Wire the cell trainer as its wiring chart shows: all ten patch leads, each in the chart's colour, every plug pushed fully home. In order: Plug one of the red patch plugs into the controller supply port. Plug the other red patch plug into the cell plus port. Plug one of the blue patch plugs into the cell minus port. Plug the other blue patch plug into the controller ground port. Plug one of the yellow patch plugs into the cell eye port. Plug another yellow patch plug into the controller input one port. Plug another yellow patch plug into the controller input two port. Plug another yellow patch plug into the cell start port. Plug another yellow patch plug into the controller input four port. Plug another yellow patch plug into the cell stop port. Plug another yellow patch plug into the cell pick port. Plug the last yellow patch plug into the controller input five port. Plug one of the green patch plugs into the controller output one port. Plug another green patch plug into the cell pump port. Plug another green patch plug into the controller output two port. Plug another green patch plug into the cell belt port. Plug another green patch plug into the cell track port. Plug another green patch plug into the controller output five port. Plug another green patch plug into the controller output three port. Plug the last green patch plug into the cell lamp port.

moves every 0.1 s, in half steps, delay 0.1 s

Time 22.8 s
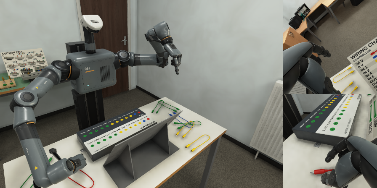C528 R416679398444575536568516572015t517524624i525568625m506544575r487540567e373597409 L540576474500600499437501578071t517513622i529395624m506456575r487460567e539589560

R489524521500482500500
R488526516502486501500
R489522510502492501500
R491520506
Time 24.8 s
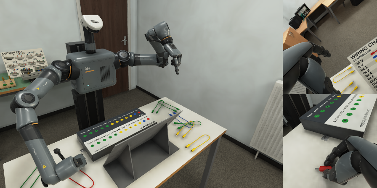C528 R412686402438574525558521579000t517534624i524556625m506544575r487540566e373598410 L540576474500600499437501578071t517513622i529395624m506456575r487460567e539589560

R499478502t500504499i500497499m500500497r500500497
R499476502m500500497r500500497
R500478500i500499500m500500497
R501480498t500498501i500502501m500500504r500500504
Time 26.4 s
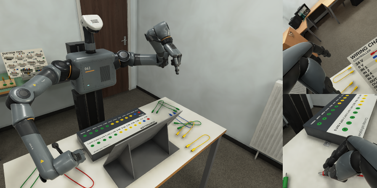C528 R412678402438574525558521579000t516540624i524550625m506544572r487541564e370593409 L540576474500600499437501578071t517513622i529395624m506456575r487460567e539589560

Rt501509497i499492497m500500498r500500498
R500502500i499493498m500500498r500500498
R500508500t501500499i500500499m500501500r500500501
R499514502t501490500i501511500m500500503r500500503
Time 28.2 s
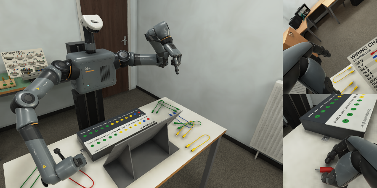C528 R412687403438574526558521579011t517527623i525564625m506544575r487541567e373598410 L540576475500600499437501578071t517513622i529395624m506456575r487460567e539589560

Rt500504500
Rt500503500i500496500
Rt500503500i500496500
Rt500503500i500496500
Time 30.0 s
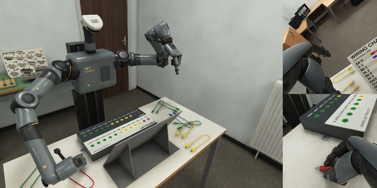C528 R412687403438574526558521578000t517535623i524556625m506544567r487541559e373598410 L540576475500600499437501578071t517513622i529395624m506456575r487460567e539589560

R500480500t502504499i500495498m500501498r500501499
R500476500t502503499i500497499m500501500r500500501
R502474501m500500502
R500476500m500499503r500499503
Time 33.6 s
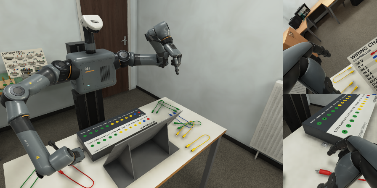C528 R413677402450584520560517578046t517505621i528590625m506544575r487540567e364590411 L540576474500600499437501578071t517513622i529395624m506456575r487460567e539589560

R503502499489500468500t500511488i499489485
R503502499488498467500t500511493i499489486e458480514
R503504499487498468500t500510498i499490491
R503502499488500469500i499490497
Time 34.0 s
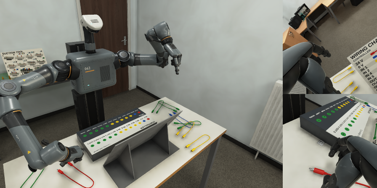C528 R414678402472595512563509578025t517519608i527577611m506544575r487540567e355587414 L540576474500600499437501578071t517513622i529395624m506456575r487460567e539589560

R500502500489500468500t500503500i499490499
R498502499490500470500i500495500
R497502501491500476500i500496500
R500502500494498482500t500501500
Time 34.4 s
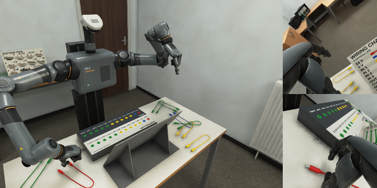C528 R415678402493600504564501577015t517524608i526568609m506544575r487540567e346584418 L540576474500600499437501578071t517513622i529395624m506456575r487460567e539589560

R500502500496498488500t500503500
R500500500497500493500t500500499
Rt500502499i500497499m500500499r500500498
Rt500499500i500499500m500500501r500500499
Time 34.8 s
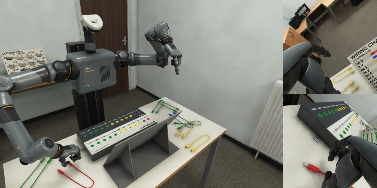C528 R415679402501600501563499578013t517525607i526565609m506544575r487540567e343584420 L540576474500600499437501578071t517513622i529395624m506456575r487460567e539589560

Rt500502500i500498499m500500499
R500502500i500501500m500500501r500500501
R495504504t500502500
R491508506500502500500i500502501
R488514509498504499500
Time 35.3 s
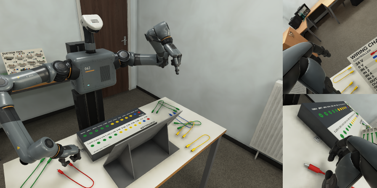C528 R414679402501600501563499577010t518527607i526565608m506544575r487540566e343584420 L540576474500600499437501578071t517513622i529395624m506456575r487460567e539589560

R482516510497504501500
R483518508499504502500
R489520507499504502500
R494524506
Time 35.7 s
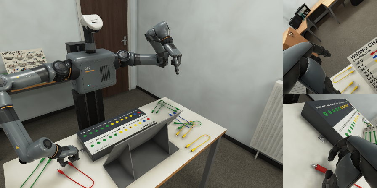C528 R411683404501600500566500575010t518528607i526566609m506544575r487540567e341583421 L540576474500600499437501578071t517513622i529395624m506456575r487460567e539589560

R495526504497502501500
R497524501
R499520502
R500514500
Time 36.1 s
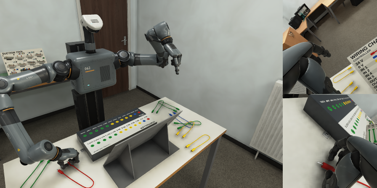C528 R410688404500600499567501575010t518528607i526566609m506544575r487540567e341586421 L540576474500600499437501578071t517513622i529395624m506456575r487460567e539589560

R500510500
R500506500
hold
hold
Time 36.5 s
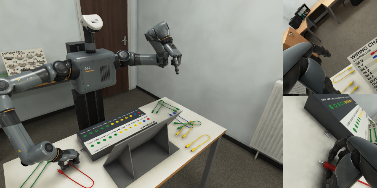C528 R411690405500600499567501575010t518528607i526565608m506544575r487540567e342587420 L540576475500600499437501578071t517513622i529395624m506456575r487460567e539589560

hold
Rt500504501i500496501
hold
Ri500496500
Rt500502500i500495500
hold
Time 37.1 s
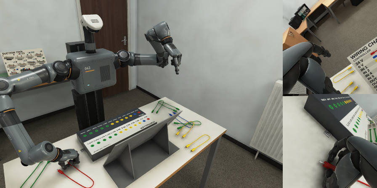C528 R411690405500600499567501575005t518531607i525561609m506544575r487540567e342587420 L540576475500600499437501578071t517513622i529395624m506456575r487460567e539589560

Ri500496500
Rt500502501i500496501
Rt500499500i500499500m500500499
Rt500501499i500498499m500500497r500500497
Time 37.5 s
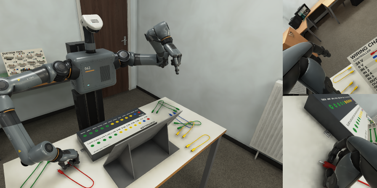C528 R411690405500600499567501575002t518532607i525557608m506544575r487540567e342587420 L540576475500600499437501578071t517513622i529395624m506456575r487460567e539589560

R499502497t500502499
R499492497t500504499i500497499m500500497r500500497
R501484498m500500497r500500497
R502482501i500497499m500500497r500500497
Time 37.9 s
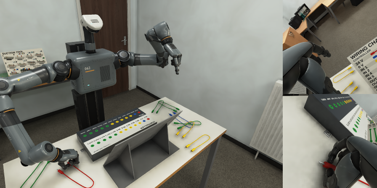C528 R411690404500600499567501575002t517532607i525557608m506544573r487540564e342587420 L540576474500600499437501578071t517513622i529395624m506456575r487460567e539589560

R501482503m500500497r500500497
R500482500i500497499m500500497r500500497
R500482500t501504499m500500497r500501498
R500480500
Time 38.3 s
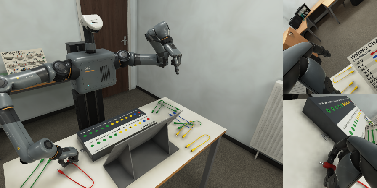C528 R411685404500600498567501575001t517533607i525556608m506544568r487540560e341584421 L540576474500600499437501578071t517513622i529395624m506456575r487460567e539589560

R502480501i500496498m500501498r500501499
R500480500
R500484500
hold
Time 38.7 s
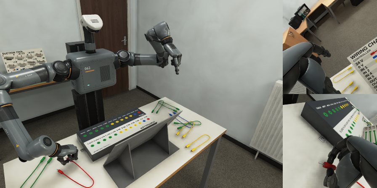C528 R411681404500600498567501575001t517533607i525556609m506545566r487542558e340582422 L540576474500600499437501578071t517513622i529395624m506456575r487460567e539589560

hold
hold
R500488500
R501472498
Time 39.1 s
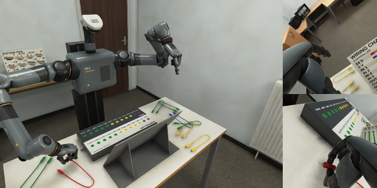C528 R411680404500600498567501575001t517533607i525556609m506545565r487542558e340581422 L540576474500600499437501578071t517513622i529395624m506456575r487460567e539589560

R499458497
R499452497
R502450497
R502450497
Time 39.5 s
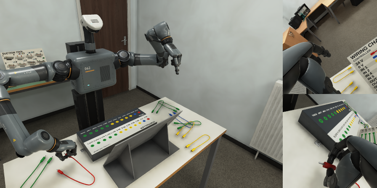C528 R411672404500600498567501575001t517533607i525556609m506545565r487542558e338577424 L540576474500600499437501578071t517513622i529395624m506456575r487460567e539589560

R499448497
R499448497
R499450497
R499450497
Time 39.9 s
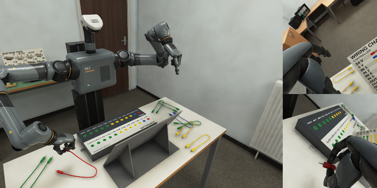C528 R411661403500600498567501575001t517533607i525556609m506545565r487542558e335573427 L540576474500600499437501578071t517513622i529395624m506456575r487460567e539589560

R499450497
R499450497
R500450496
R500448496
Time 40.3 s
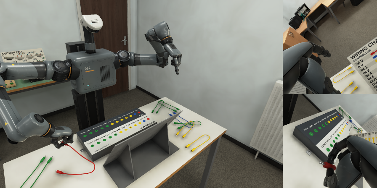C528 R411650403500600498567501575001t517533607i525556609m506545565r487542558e334569430 L540576474500600499437501578071t517513622i529395624m506456575r487460567e539589560

R499450497
R499450497
R502450497
R500448496
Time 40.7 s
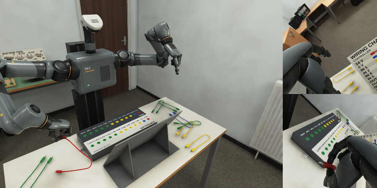C528 R411639402500600498567501575001t517533607i525556609m506545565r487542558e332566432 L540576474500600499437501578071t517513622i529395624m506456575r487460567e539589560

R500448496
R499450497
R499456497
R500462500
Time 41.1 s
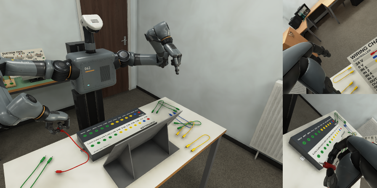C528 R411627401500600498567501575001t517533607i525556609m506545565r487542558e331564434 L540576474500600499437501578071t517513622i529395624m506456575r487460567e539589560

R500472500
R500478500
hold
hold
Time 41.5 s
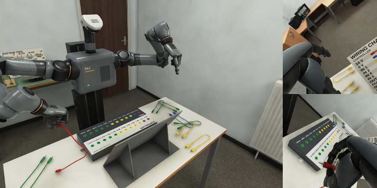C528 R411621401500600498567501575001t517533607i525556609m506545565r487542558e331563435 L540576474500600499437501578071t517513622i529395624m506456575r487460567e539589560

R500500500
hold
hold
R500492500e501494498 L500492500e500492500
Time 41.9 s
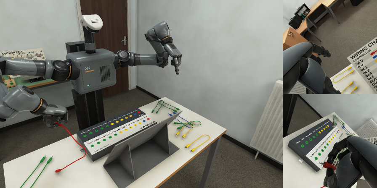C528 R411620401500600499567501575001t517533607i525556609m506545565r487542558e331563435 L540576474500600499437501578071t517513622i529395624m506456575r487460567e539589560

R500480500e501482498 L500480500e500480500
R500468500e500468500 L499468502e500468500
R499456502e500460500 L499456502e501460498
R499450502e500458500 L499450502e500454496
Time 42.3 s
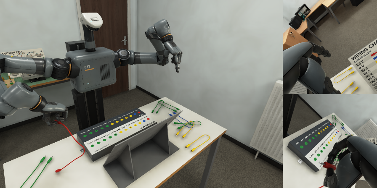C528 R411616401500600499567501575001t517533607i525556609m506545565r487542558e331559435 L540572474500600499437501578071t517513622i529395624m506456575r487460567e539585560

R500452500e500460500 L500452500e500456496
R500460500e501460498 L500460500e500460500
R500462500e500460500 L500460500e500460500
R502458501e500460500 L500458500e500458500
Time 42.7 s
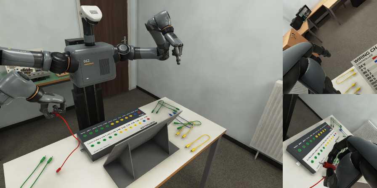C528 R411606401500600499567501575001t517533607i525556609m506545565r487542558e331550435 L540561475500600499437501578071t517513622i529395624m506456575r487460567e539575559

R500460500e500460500 L500462500e500460500
R500460500e500460500 L500460500e500460500
R500460500e500460500 L500460500e500460500
R500460500e500460500 L500462500e500462500
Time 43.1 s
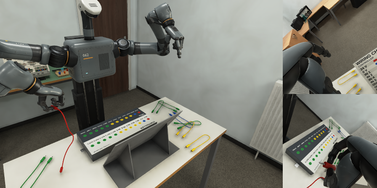C528 R411597401500600499567501575001t517533607i525556609m506545565r487542558e331542435 L540552474500600499437501578071t517513622i529395624m506456575r487460567e539566559

R499460502e500460500 L500460500e500460500
R499462502e500460500 L499460502e500460500
R500466500e501460498 L499466502e500464504
R500476500e501464498 L500476500e499470506
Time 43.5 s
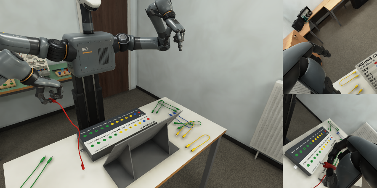C528 R411589401500600499567501575001t517533607i525556609m506545565r487542558e331533435 L540544474500600499437501578071t517513622i529395624m506456575r487460567e539558559

R500488500
hold
hold
hold
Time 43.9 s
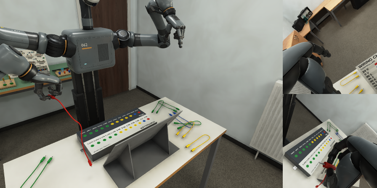C528 R411586401500600499567501575001t517533607i525556609m506545565r487542558e331528435 L540541474500600499437501578071t517513622i529395624m506456575r487460567e539554560

hold
hold
hold
hold
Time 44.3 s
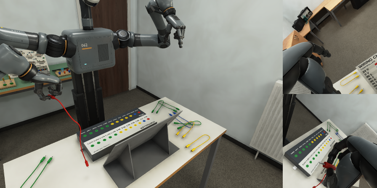C528 R411585401500600499567501575001t517533607i525556609m506545565r487542558e331528435 L540541474500600499437501578071t517513622i529395624m506456575r487460567e539554560

R500500500t502504499r500501500
hold
hold
hold
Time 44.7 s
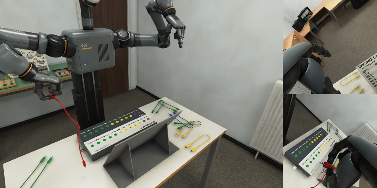C528 R411585401500600499567501575001t517533607i525556609m506545565r487542558e331528435 L540541474500600499437501578071t517513622i529395624m506456575r487460567e539554560

hold
hold
hold
hold
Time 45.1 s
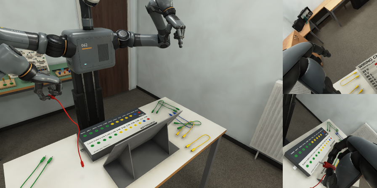C528 R411585401500600499567501575001t518533607i525556609m506545565r487542558e331528435 L540541474500600499437501578071t517513622i529395624m506456575r487460567e539554560

hold
hold
hold
hold
